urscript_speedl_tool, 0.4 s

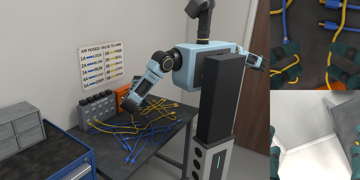R 569 518 1423, 0 100 0, -89 0 -45, 112, tips 19 -66 131, 19 66 131, -19 66 131, -19 -66 131. L 14 639 1213, -1 100 -1, -93 -1 -36, 34, tips 19 25 109, 19 -25 109, -19 -25 109, -19 25 109. Base. Camera 1549, -1 37 93, 100 2 0

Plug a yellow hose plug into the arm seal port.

speedl(in_tool([0.000, -0.002, 0.001, 0.00, 0.00, 0.00]), a=5) # right
rq_move(0) # right
set_thumb([0.000, 0.000, 0.000]) # right
set_index([0.000, 0.000, 0.000]) # right
set_middle([0.000, 0.000, 0.000]) # right
set_ring([0.000, 0.000, 0.000]) # right
speedl(in_tool([-0.010, -0.107, -0.002, 0.00, 0.02, 0.20]), a=5) # left
rq_move(178) # left
set_thumb([0.000, 0.000, 0.000]) # left
set_index([0.000, 0.000, 0.000]) # left
set_middle([0.000, 0.000, 0.000]) # left
set_ring([0.000, 0.000, 0.000]) # left
set_base([0.000, 0.000, 0.000])
